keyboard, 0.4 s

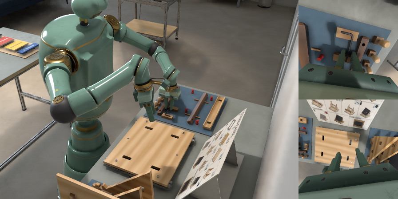R 28 723 956, 26 97 -4, -6 -2 -100, 45. L 132 1003 1396, 0 100 0, -90 0 43, 19. Base. Camera 1037, 1 56 83, 100 -2 0

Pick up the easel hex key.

L> d1 f13
